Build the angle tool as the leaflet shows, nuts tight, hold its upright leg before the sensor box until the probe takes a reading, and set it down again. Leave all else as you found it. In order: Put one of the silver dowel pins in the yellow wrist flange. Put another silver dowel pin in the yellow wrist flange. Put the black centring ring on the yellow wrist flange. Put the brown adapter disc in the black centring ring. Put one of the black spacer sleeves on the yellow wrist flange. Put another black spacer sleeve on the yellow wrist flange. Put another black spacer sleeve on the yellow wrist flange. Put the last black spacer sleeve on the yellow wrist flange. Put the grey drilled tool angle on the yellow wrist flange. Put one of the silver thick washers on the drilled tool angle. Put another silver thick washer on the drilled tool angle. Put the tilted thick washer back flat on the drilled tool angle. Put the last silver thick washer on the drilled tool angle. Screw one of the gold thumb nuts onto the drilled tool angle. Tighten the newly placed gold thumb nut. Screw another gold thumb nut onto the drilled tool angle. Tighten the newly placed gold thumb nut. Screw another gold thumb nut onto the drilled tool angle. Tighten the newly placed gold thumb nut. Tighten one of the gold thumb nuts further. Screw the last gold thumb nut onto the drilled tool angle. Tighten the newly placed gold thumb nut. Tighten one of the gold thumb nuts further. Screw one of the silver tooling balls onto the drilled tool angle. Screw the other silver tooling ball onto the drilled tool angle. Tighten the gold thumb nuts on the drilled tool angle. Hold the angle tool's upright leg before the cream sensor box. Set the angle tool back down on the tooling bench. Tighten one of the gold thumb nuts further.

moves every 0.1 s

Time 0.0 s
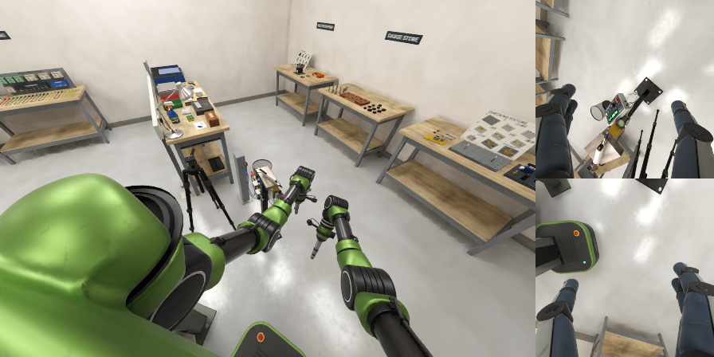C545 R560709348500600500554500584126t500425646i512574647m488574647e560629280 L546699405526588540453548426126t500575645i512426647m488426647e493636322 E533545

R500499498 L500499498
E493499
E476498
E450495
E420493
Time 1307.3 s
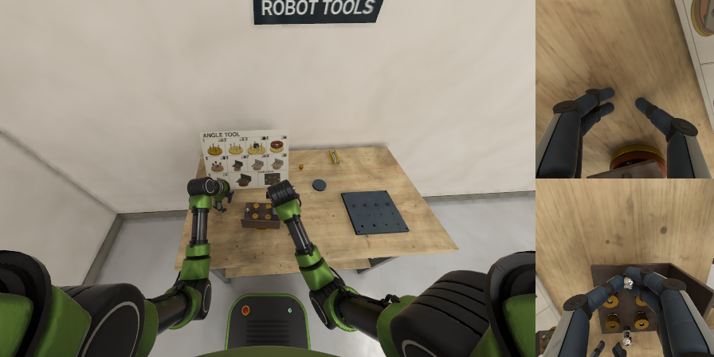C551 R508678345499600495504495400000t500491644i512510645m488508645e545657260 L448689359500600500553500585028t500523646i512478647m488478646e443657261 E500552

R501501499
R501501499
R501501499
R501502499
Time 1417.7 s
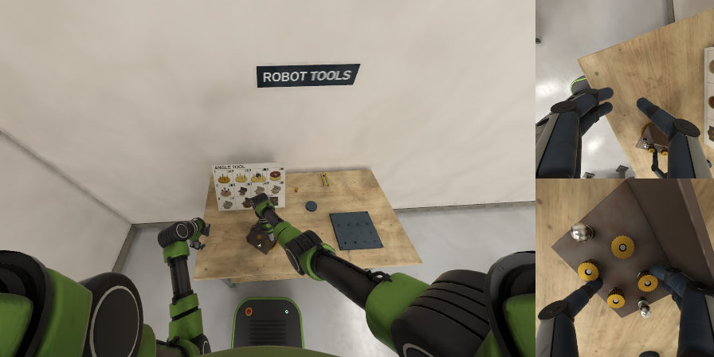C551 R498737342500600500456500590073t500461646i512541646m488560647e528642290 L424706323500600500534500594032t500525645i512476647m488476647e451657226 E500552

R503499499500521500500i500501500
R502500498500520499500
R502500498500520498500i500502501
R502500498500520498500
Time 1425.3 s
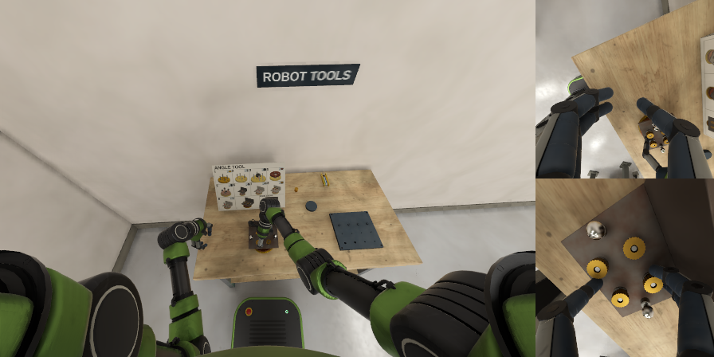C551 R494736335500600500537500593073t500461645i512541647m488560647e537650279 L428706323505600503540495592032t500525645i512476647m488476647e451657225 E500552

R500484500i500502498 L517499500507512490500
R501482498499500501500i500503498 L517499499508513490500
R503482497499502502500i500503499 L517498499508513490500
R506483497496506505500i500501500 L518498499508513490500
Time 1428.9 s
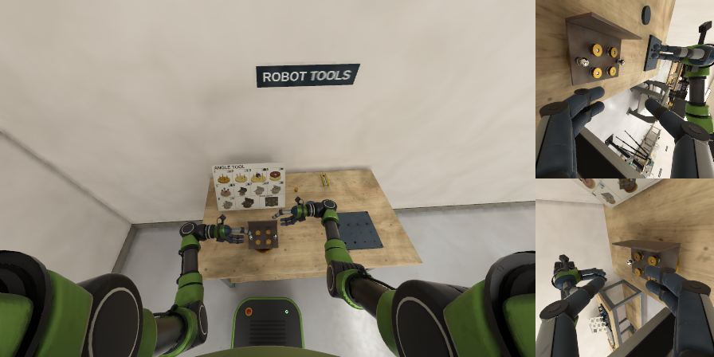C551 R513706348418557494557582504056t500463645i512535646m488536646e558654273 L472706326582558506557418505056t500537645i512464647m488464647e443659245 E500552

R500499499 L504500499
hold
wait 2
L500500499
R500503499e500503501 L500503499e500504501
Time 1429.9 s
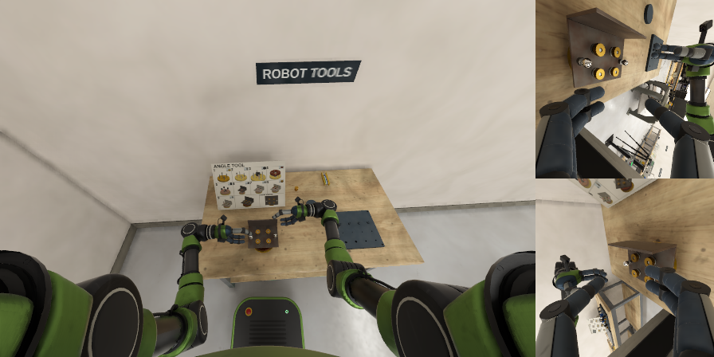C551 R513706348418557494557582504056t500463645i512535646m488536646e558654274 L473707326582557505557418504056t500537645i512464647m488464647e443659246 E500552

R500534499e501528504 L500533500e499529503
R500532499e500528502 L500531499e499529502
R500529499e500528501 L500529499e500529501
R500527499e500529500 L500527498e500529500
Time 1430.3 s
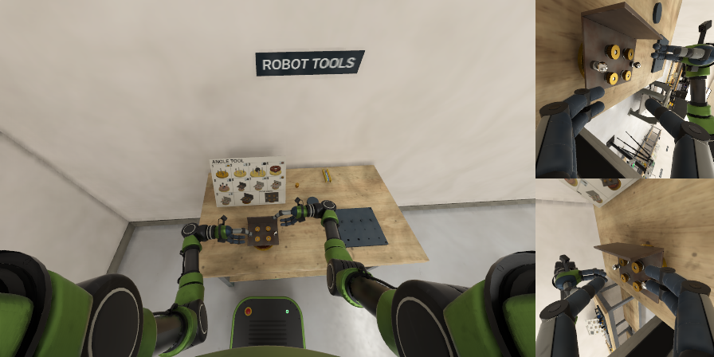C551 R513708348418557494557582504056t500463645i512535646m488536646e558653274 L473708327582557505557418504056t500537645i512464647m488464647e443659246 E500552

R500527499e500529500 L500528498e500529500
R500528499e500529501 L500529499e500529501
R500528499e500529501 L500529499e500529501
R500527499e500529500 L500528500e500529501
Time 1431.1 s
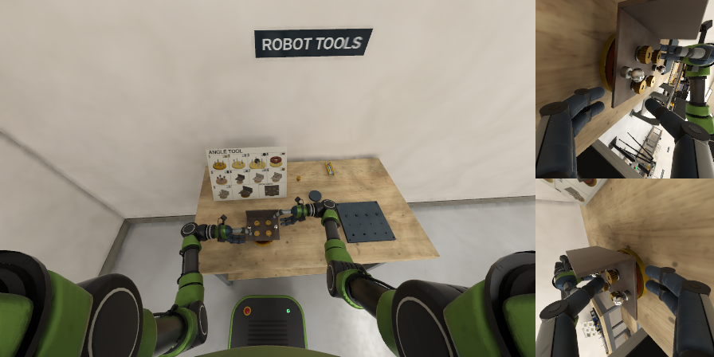C551 R513706348418557494557582504056t500463645i512535646m488536646e558654273 L472706326582557505557418504056t500537645i512464647m488464647e443659245 E500552

hold
hold
R500501499 L501502501
R500501499 L501503502
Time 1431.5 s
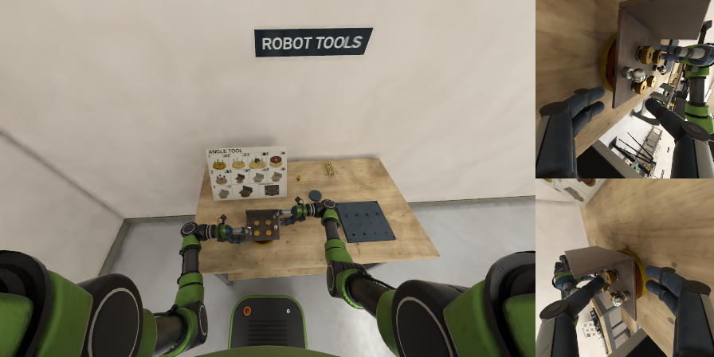C551 R513706348418557494557582504056t500463645i512535646m488536646e558654273 L473706327582557506557418504056t500537645i512464647m488464647e443659245 E500552

R498502499 L502503503
R497503498 L503503503
R494503498 L505502503
R491502498 L507501502
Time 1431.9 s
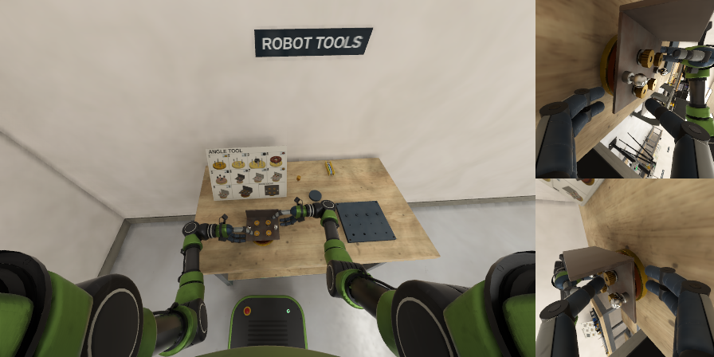C551 R512707348418557494557582504056t500463645i512535646m488536646e558654274 L474707328582557505557418504056t500537645i512464647m488464647e442659247 E500552

R488501498 L509501502
R486501498 L510501501
R487500498 L511501500
R488500498 L510500499
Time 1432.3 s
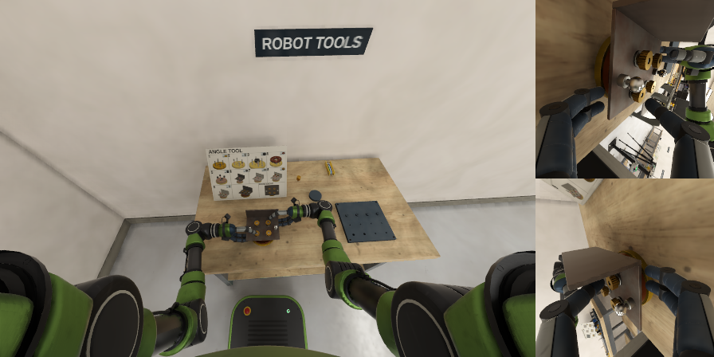C551 R508707348418557494557582504056t500463645i512535646m488536646e557654273 L477707329582557505557418504056t500537645i512464647m488464647e443659247 E500552

R490499498 L509500499
R493500499 L507500499
R495500499 L505499499
hold
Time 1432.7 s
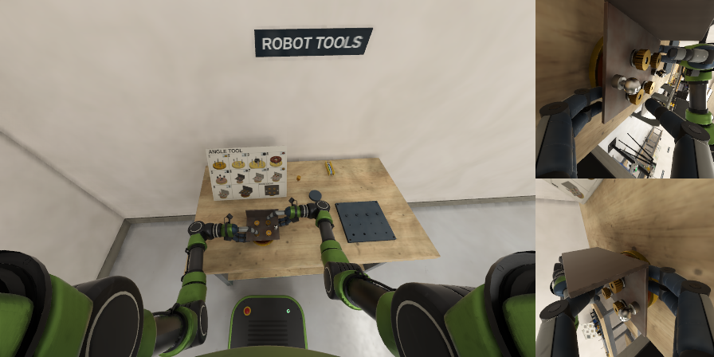C551 R505707348418557494557582504056t500463645i512535646m488536646e556654273 L479708329582557505557418504056t500537645i512464647m488464647e443659246 E500552

hold
hold
R500499499
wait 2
R500498499 L501498499
R499498500
R499497500 L501496499
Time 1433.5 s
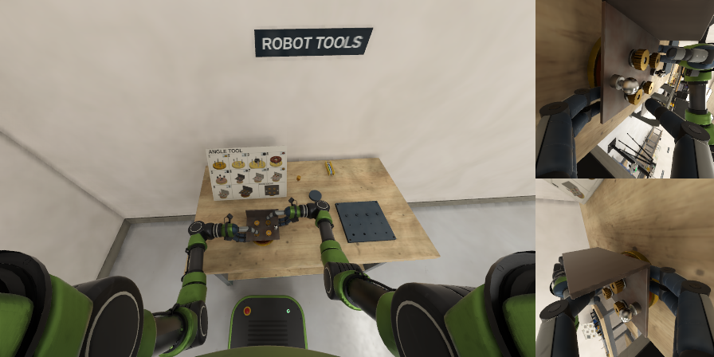C551 R505707348418557494557582504056t500463645i512535646m488536646e556654273 L479707329582557505557418504056t500537645i512464647m488464647e443659246 E500552

R499496501 L501495499
R499495500 L501494499
R499495500 L501494499
R499496499 L501495500
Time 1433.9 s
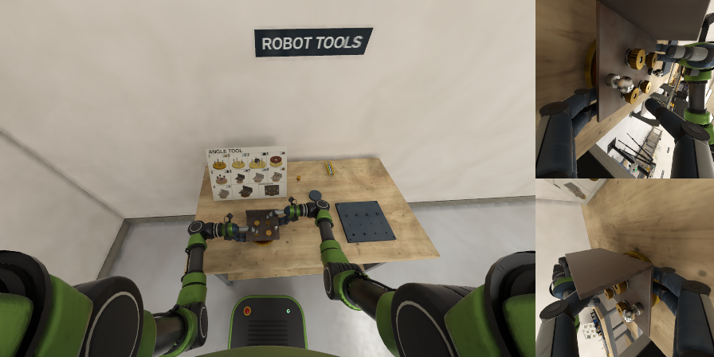C551 R505706348418557494557582504056t500463645i512535646m488536646e556654273 L480706329582557506557418504056t500537645i512464647m488464647e443659245 E500552

R500496499 L501496500
R500495499 L501496500
R500495500 L501495499
R500494500 L501494499
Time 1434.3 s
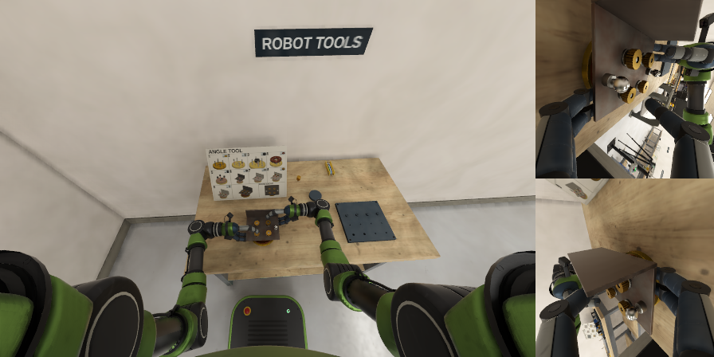C551 R505705348418557494557582504056t500463645i512536647m488537647e556654272 L480705329582557505557418505057t500537645i512463647m488463647e443659245 E500552

R500494500 L500494499
R500493500 L500493499
R501493500 L499493499
R502492500 L499492499
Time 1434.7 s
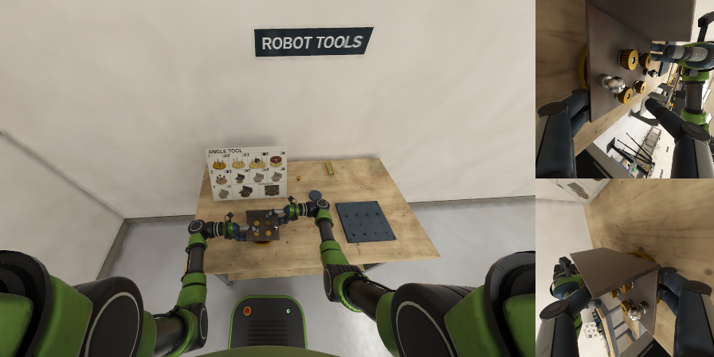C551 R504704348418557494557582503058t500463645i512538647m488538647e556654271 L481704328582557505556418504060t500537645i512460647m488460647e443659244 E500552

R503491500 L498492498
R503491500 L498492498m500505499
L498492497i500505499
R502493500
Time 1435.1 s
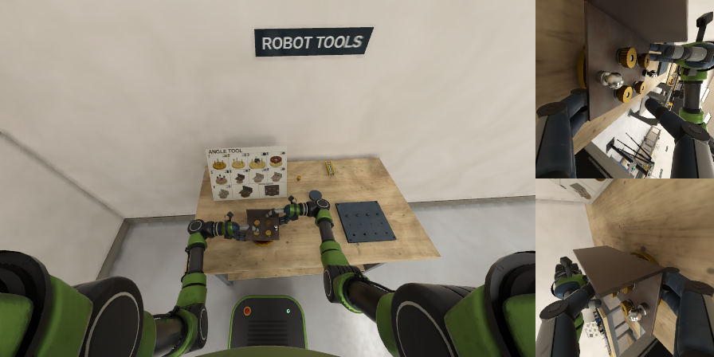C551 R504703347418556494556583503060t500463645i512541647m488540647e556654270 L481702328583556505556417504060t500537645i512459647m488460647e443659244 E500552

hold
Rm500496500
hold
hold
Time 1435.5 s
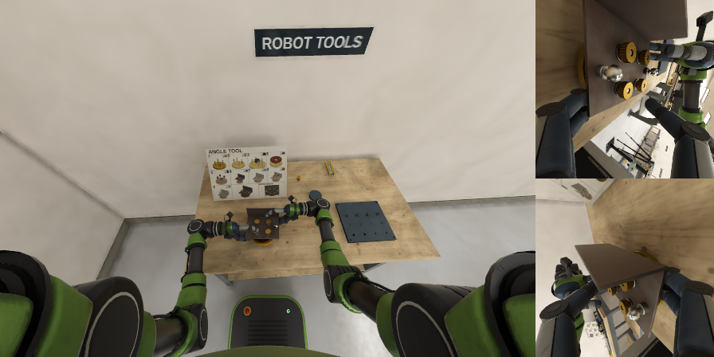C551 R504702348417556494556583503060t500463645i512542647m488539647e556654270 L481702328583556505556417504060t500537645i512459647m488461647e443659243 E500552

hold
hold
hold
hold
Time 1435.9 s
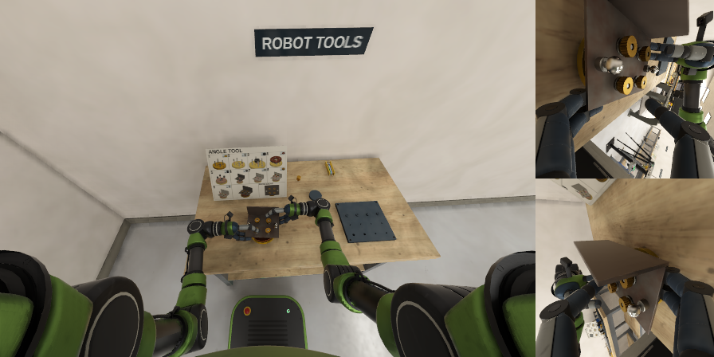C551 R504702348417556494556583503060t500463645i512542647m488539647e556654271 L480702328583556505556417504060t500537645i512458647m488462647e443659244 E500552

Rm500496499
hold
hold
Ri500494500
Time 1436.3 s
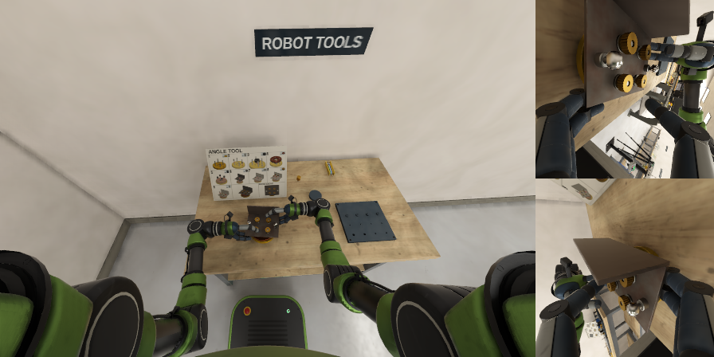C551 R504702348417556494556583503060t500463645i512541647m488539647e556654271 L480702328583556505556417505059t500537645i512458647m488464646e443659244 E500552

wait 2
Rm500497500
hold
Ri500494499
hold
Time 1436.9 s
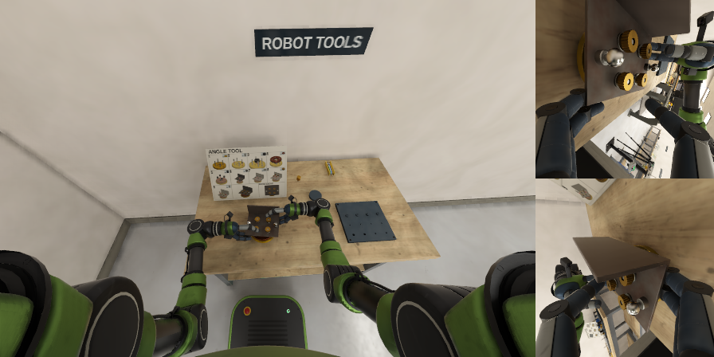C551 R504702348417556494556583503060t500463645i512541647m488539647e556654271 L480702328583556505556417505058t500537645i512459647m488464646e443659244 E500552

hold
hold
hold
hold
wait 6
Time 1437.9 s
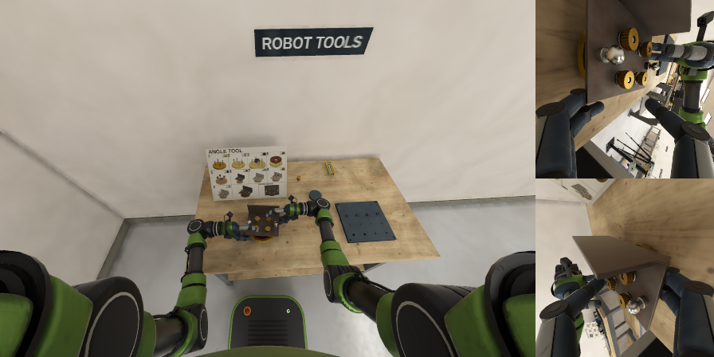C551 R504702348418556494556583503060t500463645i512541647m488539647e556654271 L480702328582556505556417505058t500537645i512459647m488464646e443659244 E500552

hold
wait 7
R501497499
hold
hold
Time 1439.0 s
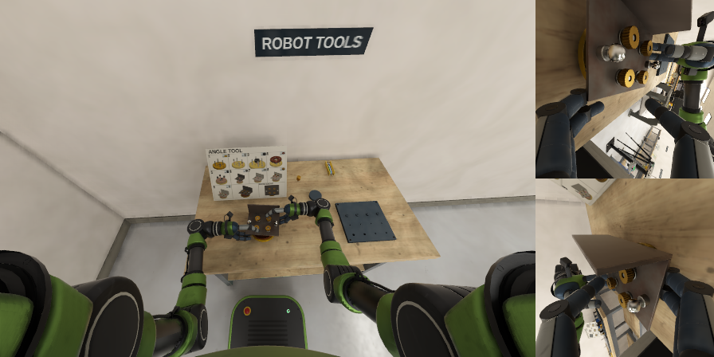C551 R504702348418556494556583503060t500463645i512541647m488539647e556654271 L480702328582556505556417505058t500537645i512459647m488464646e443659244 E500552

hold
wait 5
R501499499 L498500498
R501501500 L498502498
R501504500 L498504498
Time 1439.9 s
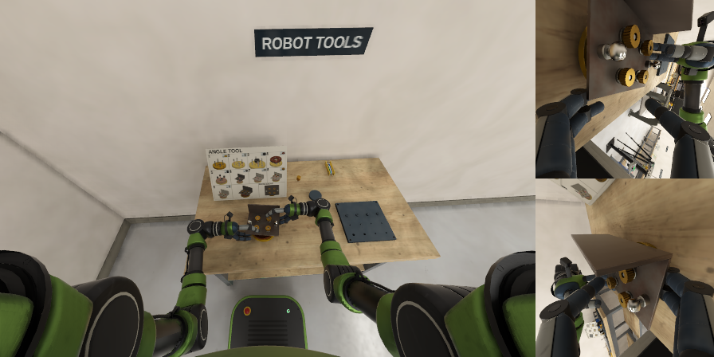C551 R504702348418556494556583503059t500463645i512541647m488539647e556654271 L480702328582556505556417505058t500537645i512460647m488464646e443659244 E500552

R501505501 L499506499
R502504500 L499506500
R502504499 L499505500
R501504498 L498504499
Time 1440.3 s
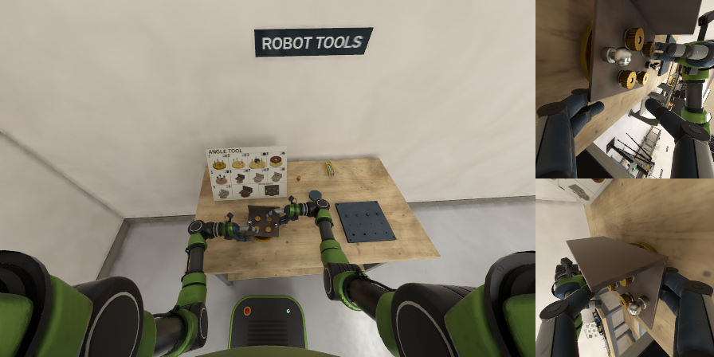C551 R504704348418556494556583504058t500463645i512539647m488538647e556654272 L480704328582556505556417504057t500537645i512462647m488464646e443659245 E500552

R501504498 L498504499
R500504498i500498500 L499504499
R500504498 L500504500
L500503500
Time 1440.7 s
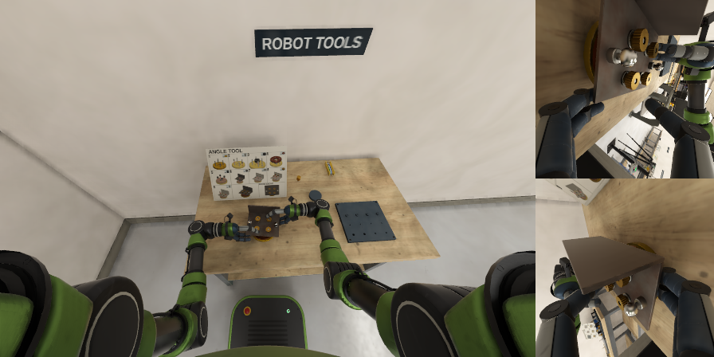C551 R505706349418557494557582504056t500463645i512536646m488536647e556654273 L480706329582557506557418504056t500537645i512464646m488464646e443659246 E500552

R500502499
R500501499 L500501499
hold
hold
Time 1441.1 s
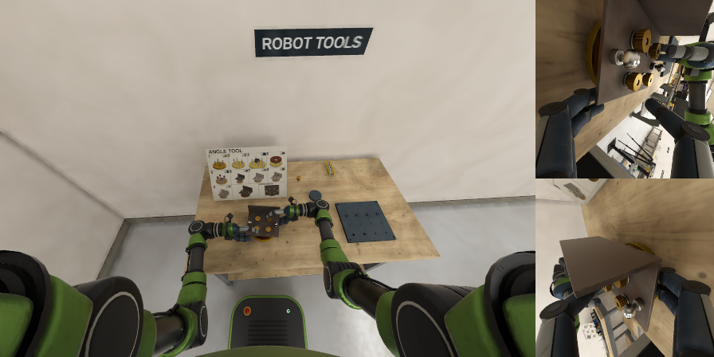C551 R505706348418557494557582504055t500463645i512536646m488535647e556654273 L480706329582557505557418504056t500537645i512464646m488464646e443659246 E500552

hold
R503499498m500501500 L497499499
R507499497 L494499499
R513500496 L488499499
R518500495499501500500 L484499499
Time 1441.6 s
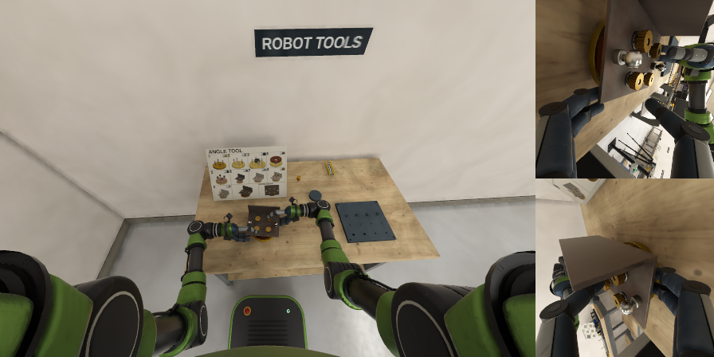C551 R506706348418557494557582504056t500463645i512536646m488536647e556654273 L478706329582557505557418504056t500537645i512464646m488464646e443659246 E500552

R521500495495504500500 L480500498
R521500494490508500500 L477500498499499500500
R518499495486511500500 L476500499496497500500
R514499496483513500500 L477500500492495500500
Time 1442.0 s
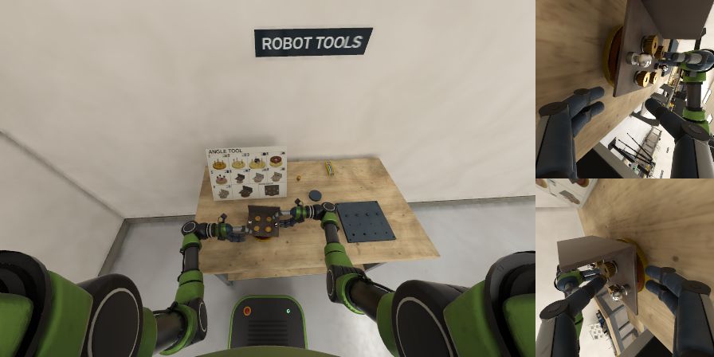C551 R513707347418557495557582493056t500463645i512536646m488536647e558655270 L471707329582557506557418506056t500537645i512464646m488464646e442659247 E500552

R511499497482514500500 L481500502487492500500
R509500497482515500500 L485500505484490500500
R508500497482515501500 L489499508482489501500
R507499497482515501500 L492499511481489501500
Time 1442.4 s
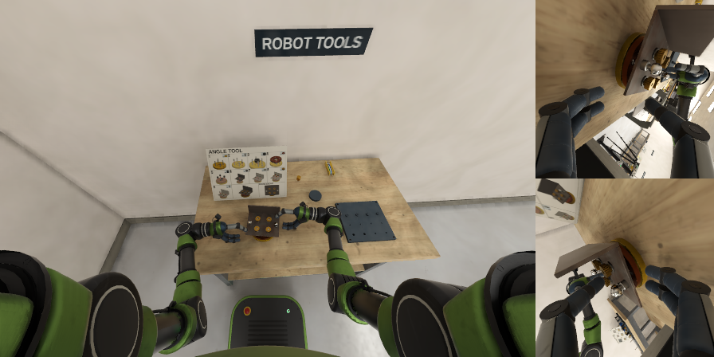C551 R516707346417556496554578469056t500463645i512536646m488536647e558656264 L466707330581558505555420524056t500537645i512464646m488464646e442659248 E500552

R507499497481515501500 L495499512481488501500
R507499497481515500500 L497499513481488500500
R507500496481515500500 L498499513481488500500
R507499496482515500500 L498499513481488500500
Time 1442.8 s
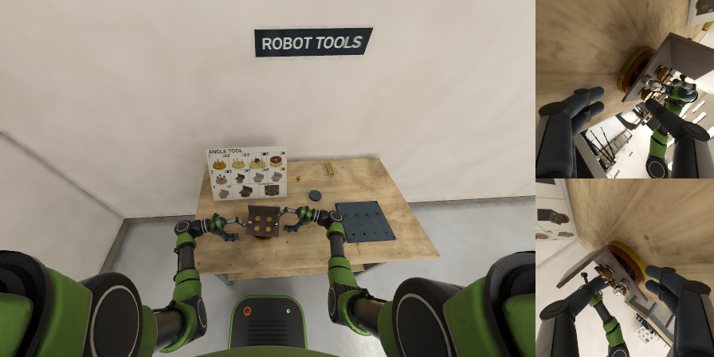C551 R518707345417555498547569445056t500463645i512536646m488536647e557658257 L464707334581559502551428547056t500537645i512464646m488464646e441658249 E500552

R507500495482515500500 L498498513481488500500
R507499495481515500500 L498498513481488501500
R506499495481515500500 L498498513481488501500
R506498496481515500500 L498499513481488501500
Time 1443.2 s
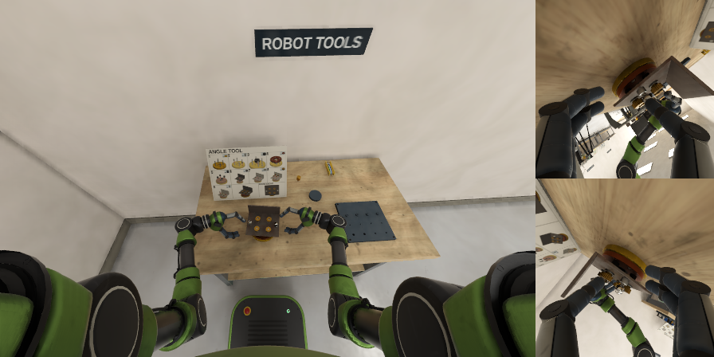C551 R520707344417555500536555425056t500463645i512536646m488536647e556658251 L464707338580559500544440567056t500537645i512464646m488464646e441658250 E500552

R506498496482515500500 L498500513481487500500
R506499495482515500500 L498500513481487500500
R507499495483514500500 L498499514481488500500
R507499494485512500500 L498498514482488501500
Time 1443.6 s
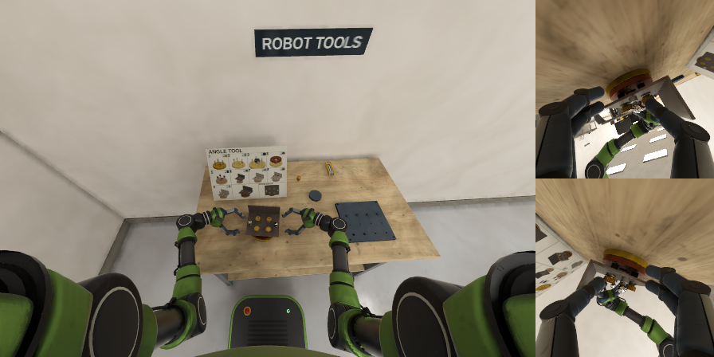C551 R522707343417555502523539411056t500463645i512536646m488536647e554659245 L463707343581559498534457584056t500537645i512464646m488464646e441658251 E500552

R505499496489509500500 L498499513485490501500
L498499510488492501500
L499500506
hold
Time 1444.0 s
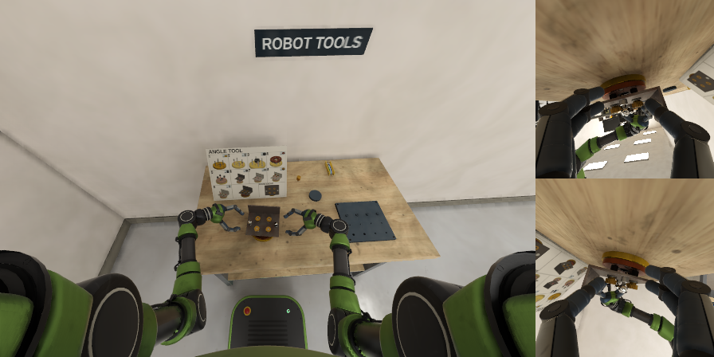C551 R523707342417556504516530406056t500463645i512536646m488536647e554659242 L462707346581559497526469591056t500537645i512464646m488464646e440658253 E500552

L500500501499499500500
hold
L500499499
hold
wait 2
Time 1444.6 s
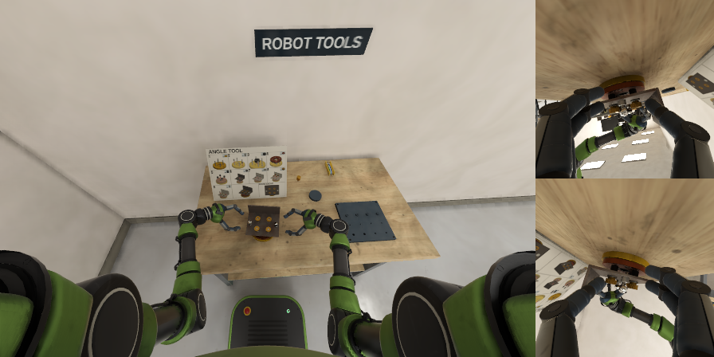C551 R523707342417556504516530406056t500463645i512536646m488536647e554659242 L462707347581559497525471592056t500537645i512464646m488464646e440658253 E500552

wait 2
L500500498
hold
Re501494503 Le499494502
R500500499e501489504 Le499489504
Re501484506 Le498484506
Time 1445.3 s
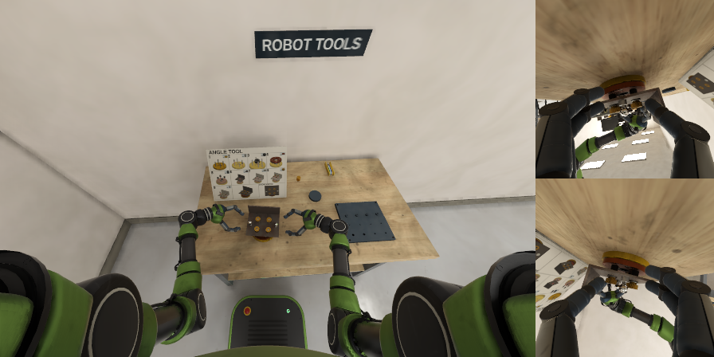C551 R523708342417556504516530406056t500463645i512536646m488536647e554659242 L462708347581559497525471592056t500537645i512464646m488464646e440659253 E500552

Re502482507 Le498481507
Re502479508 Le497478508
Re502477509 L500500500e497475509
Re503474511 Le496473511
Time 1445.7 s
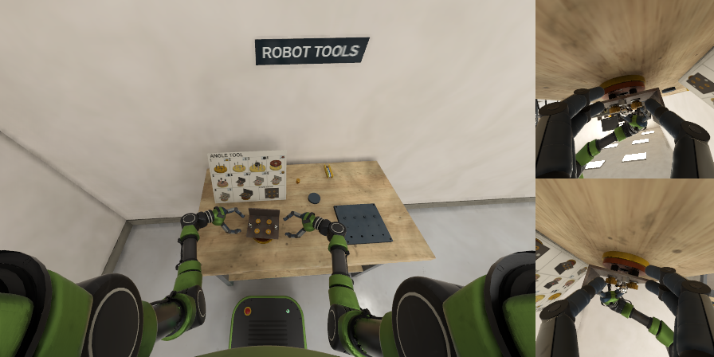C551 R523715342417556503516530406056t500463645i512536646m488536647e554660244 L462715347581559497525471592056t500537645i512464646m488464646e440659255 E500552

Re503472513 Le496471512
R501500499e503471514 Le496469513
Re504470515 Le495468514
Re504470516 Le495468516
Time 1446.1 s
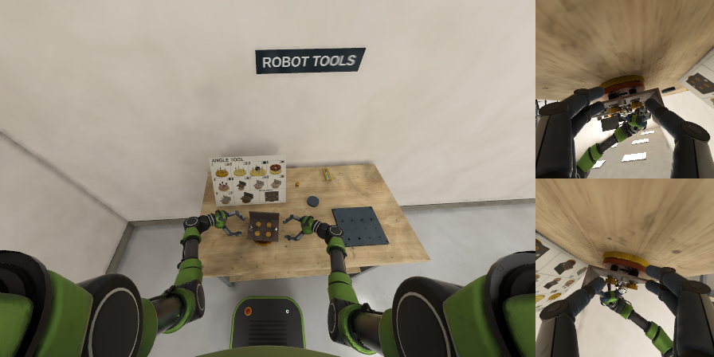C551 R523724342417555503516530406056t500463645i512536646m488536647e555660248 L462724347581559497525471592056t500537645i512464646m488464646e438658259 E500552

Re504470518 Le494467517
R500499499e505470519 Le494467519
Re505471520 Le494467519
Re505473519 L499499499e493470520
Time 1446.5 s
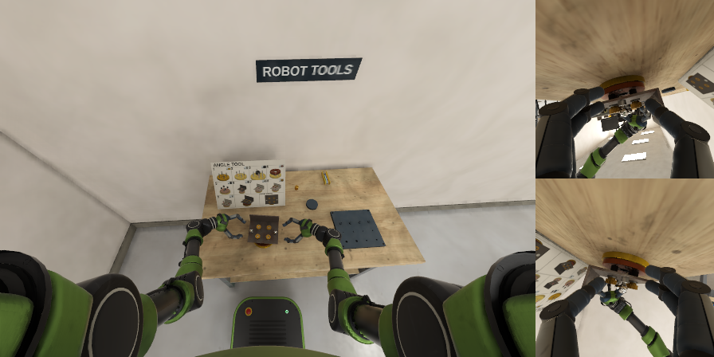C551 R523733342417555503516530406056t500463645i512536646m488536647e556659254 L462733347581559497525471592056t500537645i512464646m488464646e436657264 E500552

Re504475518 Le494472519
Re504479517 Le494476518
Re503482514 L500498499e495480515
R500498499 Le496485512
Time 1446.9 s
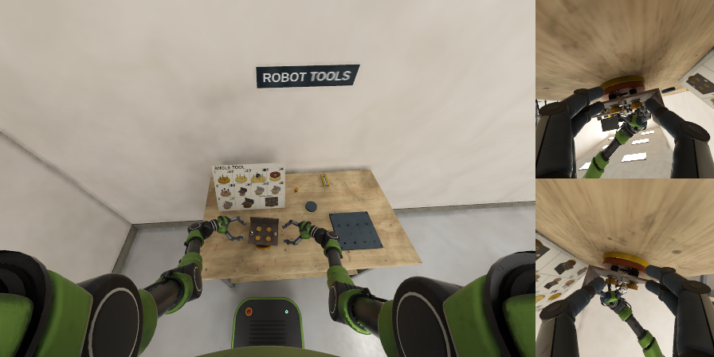C551 R523739342417555504516530406056t500463645i512536646m488536647e558658259 L462739346581559497525471592056t500537645i512464646m488464646e434655270 E500552

hold
hold
hold
hold
Rt500506500i500508500m500508500
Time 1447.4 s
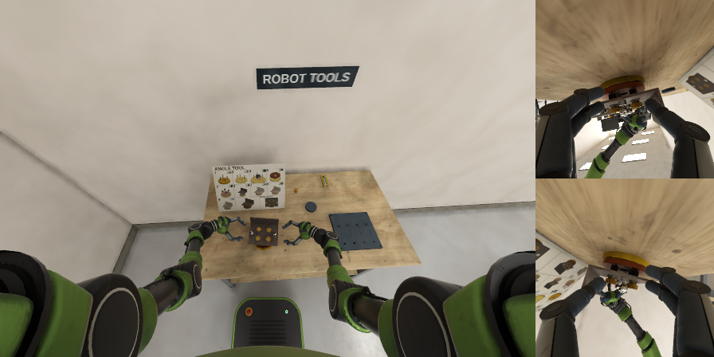C551 R523740342417556504516530406056t500463645i512536646m488536647e558657260 L462740346581559497525471592056t500537645i512464646m488464646e434654271 E500552

Rt500514500m500521500
Ri500507500
Rt500509500m500519499
Rm500514499
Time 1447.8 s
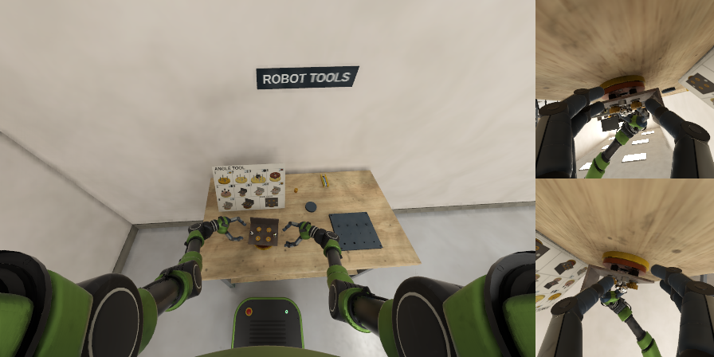C551 R523740342417556504516530406057t500477646i512544647m488559647e558657260 L462740346581559497525471592056t500537645i512464646m488464646e434654271 E500552

Rm500512499
Rm500510499
Rm500510498
Rm500509498
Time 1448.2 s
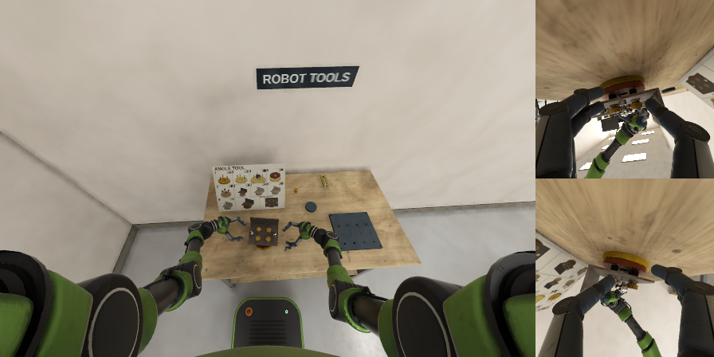C551 R523740342417556504516530406063t500478646i512544647m488573645e558657260 L462740346581559497525471592056t500537645i512464646m488464646e434654271 E500552

Rm500509498
Rm500508498
Rm500507497
hold
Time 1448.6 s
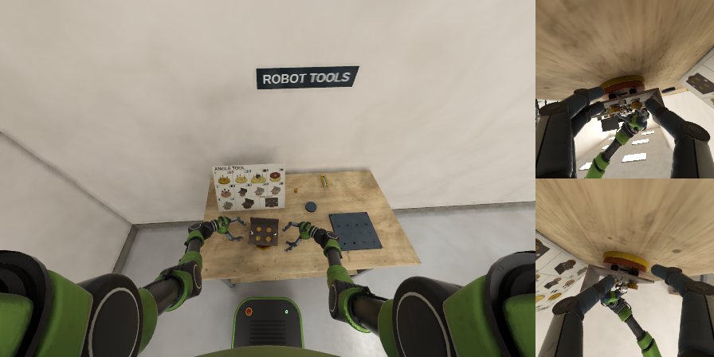C551 R523740342417556504516530406068t500478646i512544647m488582642e558657260 L462740346581559497525471592056t500537645i512464646m488464646e434654271 E500552

Rm500503499
Lt500485500i500492500m500480500
Lm500483501
Li500493500m500479499
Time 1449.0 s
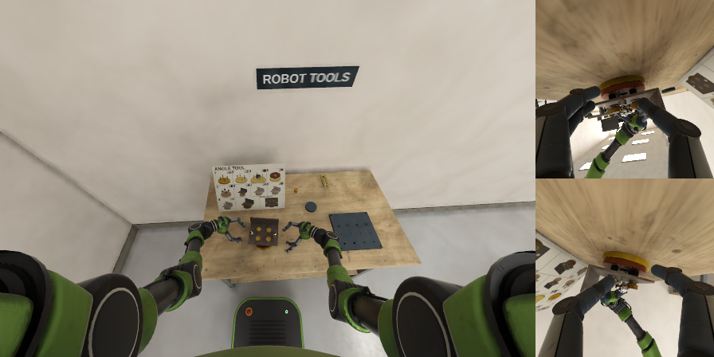C551 R523740342417556504516530406069t500478646i512544647m488585642e558657260 L462740346581559497525471592054t500525646i512458647m488449647e434654271 E500552

Lm500484499
Lt500499500m500486499
Lm500489499
Lm500490498
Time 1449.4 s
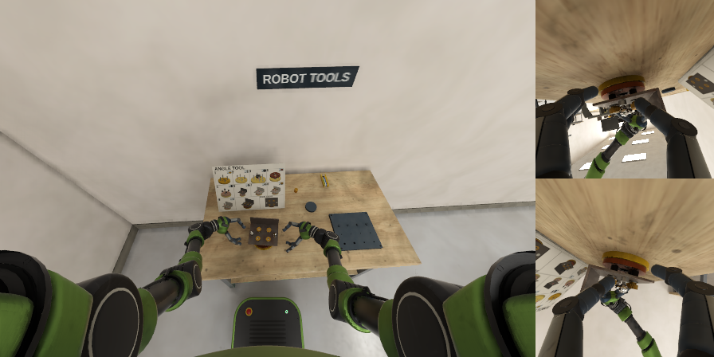C551 R523740342417556504516530406069t500478646i512544647m488585642e558657260 L462740346581559497525471592060t500522645i512456646m488433646e434654271 E500552

Lm500490498
Lm500491498
Lm500492498
Lm500492498
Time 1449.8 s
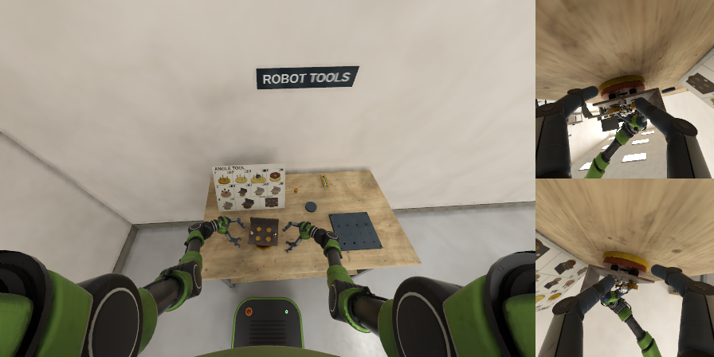C551 R523740342417556504516530406069t500478646i512544647m488585642e558657260 L462740346581559497525471592067t500522645i512456646m488421644e434654271 E500552

Lm500494498
hold
Lm500499499
R500500499 L501499499499500500500
R498501499496503500500 L502500499496497500500
R497502500491507501500 L503501499491495500500
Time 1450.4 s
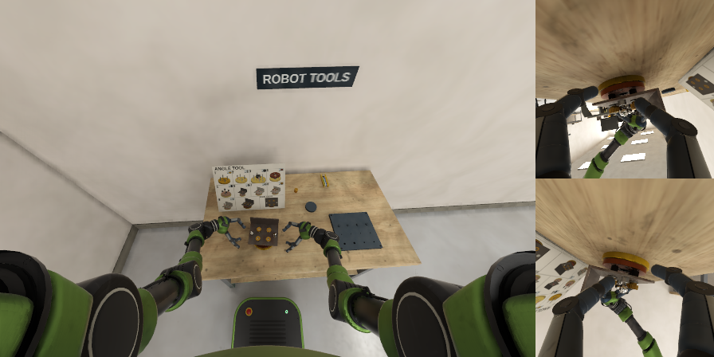C551 R523740342417556504515528405069t500478646i512544647m488585642e558657260 L463740346581559496524473593069t500522645i512456646m488416642e434654271 E500552

R495503499487510501500 L504503499487492500500
R495504499485512501500 L505503499485491500500
R495504499484513500500 L505503499484490501500
R496503500483513500500 L505502499484489501500
